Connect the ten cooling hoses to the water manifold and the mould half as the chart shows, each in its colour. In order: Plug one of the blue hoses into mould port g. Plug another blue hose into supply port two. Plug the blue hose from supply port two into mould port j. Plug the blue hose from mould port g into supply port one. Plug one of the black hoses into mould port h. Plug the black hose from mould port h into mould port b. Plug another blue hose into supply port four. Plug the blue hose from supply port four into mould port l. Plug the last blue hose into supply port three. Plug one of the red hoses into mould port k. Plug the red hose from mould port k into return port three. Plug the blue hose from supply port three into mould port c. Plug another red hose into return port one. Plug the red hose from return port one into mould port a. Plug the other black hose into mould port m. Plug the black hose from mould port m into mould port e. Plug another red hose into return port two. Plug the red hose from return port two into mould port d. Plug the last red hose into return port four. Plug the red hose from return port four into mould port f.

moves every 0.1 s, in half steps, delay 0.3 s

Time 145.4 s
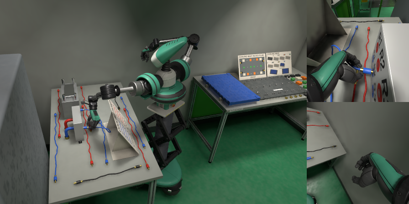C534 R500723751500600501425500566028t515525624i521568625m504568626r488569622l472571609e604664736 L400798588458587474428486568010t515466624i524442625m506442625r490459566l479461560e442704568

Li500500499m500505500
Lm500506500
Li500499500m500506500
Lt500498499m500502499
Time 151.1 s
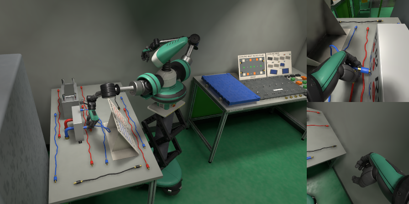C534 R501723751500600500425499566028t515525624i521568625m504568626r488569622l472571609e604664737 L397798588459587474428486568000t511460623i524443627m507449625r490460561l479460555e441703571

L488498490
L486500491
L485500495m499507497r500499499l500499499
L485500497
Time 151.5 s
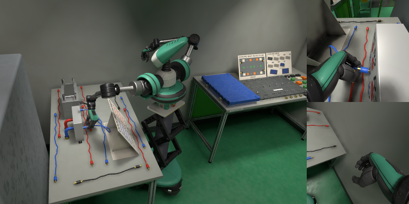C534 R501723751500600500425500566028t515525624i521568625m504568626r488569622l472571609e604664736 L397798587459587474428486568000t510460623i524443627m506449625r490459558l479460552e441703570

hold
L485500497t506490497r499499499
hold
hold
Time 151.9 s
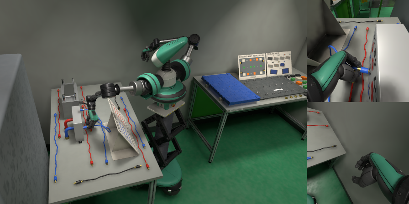C534 R501723751500600500425500566028t515525624i521568625m504568626r488569622l472571609e604664737 L397798587459587474428486568000t510460623i524443627m505450625r490458556l478459551e441703570

L502498500t506492497i499510496m500505497r500499500
L517496503t506499500i500504498m501498499r500500503l501502502
L517496503t505506501i500495499m501490500r500502508l500501504
L513494501t503508501i499492499m501487501r500501506l500502505
Lt502507501i500492500r500501503
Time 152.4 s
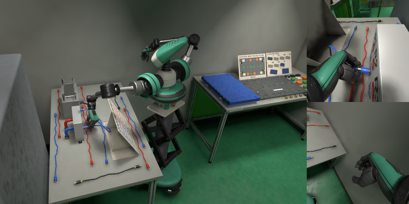C534 R500723750500600501425500566028t515525624i521568625m504568626r488569622l472571609e604664736 L398798588458587474428485568001t513463624i524445626m506449624r490458558l478460552e442703569

Lt502505501i500496500m500495501r500500502l500500502
Lt501502500r500500502l501500502
Lt500500499r500500502
Lt500499500r500500502l501500502
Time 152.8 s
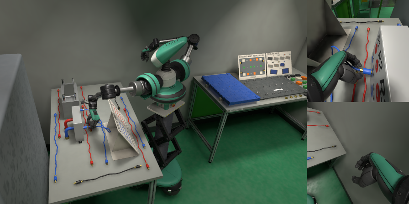C534 R501723751500600500425500566028t515525624i521568625m504568626r488569622l472571609e604664736 L400797588458587474428486568018t515470625i524437625m507437625r490459563l478461556e443703568

Ll500500502
Lt500496500i500505500m500506500r500501501
Lt500495500
Lt500495500i500505500m500506500
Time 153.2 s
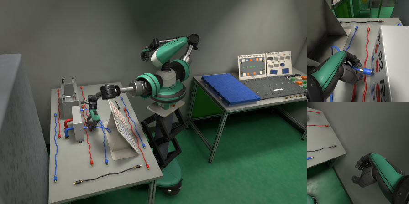C534 R500723751500600501425500566028t515525624i521568625m504568626r488569622l472571609e604664736 L399797588458587474428486568019t515470624i524437625m507437626r490459566l479461559e443703568

Lt500498500i500505500m500506500
Lt500501499i500505500m500506499
Li500505500m500507499
Li500506500m500507499
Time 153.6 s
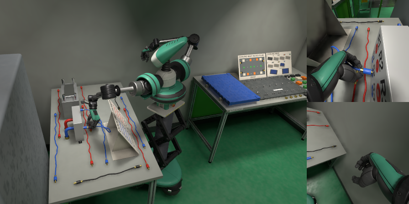C534 R500723751500600501425500566028t515525624i521568625m504568626r488569622l472571609e604664736 L400797588458587474428486568010t515467625i524442625m507443626r490460566l478461560e443703568

Lt500499500i500506499m499507499
Lt500499500i499507498m499507499
Lt501495499i499504499m499504498
Lt501488497i498505498m499506496r500499498l501500498
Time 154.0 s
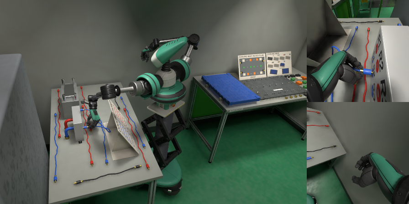C534 R501723751500600501425500566028t515525624i521568625m504568626r488569622l472571609e604664736 L400797588458587474428486568007t515470624i525449626m507449626r490460566l478461560e443703568

Lt502483495i497508497m499508495r500500497
Lr500500497l501500497
Lt502484495r500500497
L496500499r500500497l501500497
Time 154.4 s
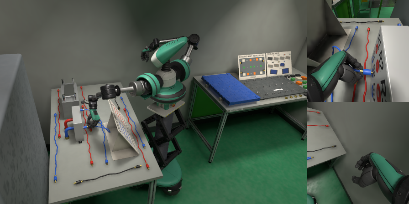C534 R500723751500600501425500566028t515525624i521568625m504568626r488569622l472571609e604664736 L400797588458587474428486568004t514469624i524450626m506450625r490460564l479461558e443703568

L491500496r500500497
L485500495r500500497l500500498
L479500496r500499497l500500498
L475504497
L472508496r500499498l500499498
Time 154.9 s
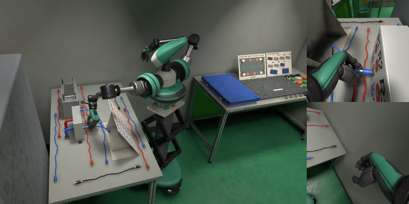C534 R501723751500600500425500566028t515525624i521568625m504568626r488569622l472571609e604664736 L399797588458587474428486568003t513468624i524449626m506451625r490460560l479461555e442703568

L472508494
L473504498
L481500498t504487497r499499499l500499499
L483496495
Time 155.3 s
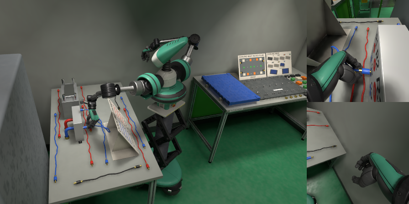C534 R501723751500600500425499566028t515525624i521568625m504568626r488569622l472571609e604664737 L397798587458587474428486568002t512466623i524448626m506450625r490459558l479460552e441703571

L484498493
L484502491i497512496r500499499l500499499
L484504493
L483504495
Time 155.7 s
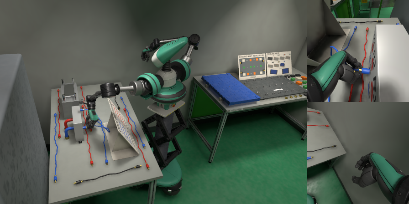C534 R501723751500600500425500566028t515525624i521568625m504568626r488569622l472571609e604664736 L397797587459587474428486568002t512464623i524447627m506449626r490458557l478459551e441703570

L481504498
hold
hold
hold
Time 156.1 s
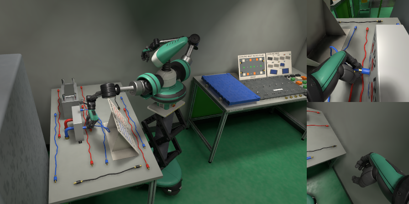C534 R501723751500600500425499566028t515525624i521568625m504568626r488569622l472571609e604664737 L397798587459587474428486568002t511465623i524447626m506449626r490457556l478458551e441703570

L493502497
L504502499
L508504500
L512502499e507510486
hold
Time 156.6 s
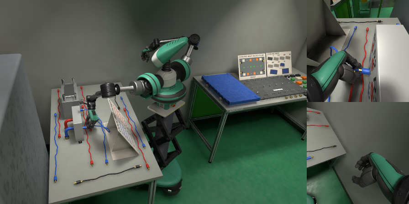C534 R501723751500600500425500566028t515525624i521568625m504568626r488569622l472571609e604664736 L397798587458587474428486568002t512465624i524448626m506449626r490457556l478458551e442703569

hold
L509500502
Lt504485495m500508496
hold
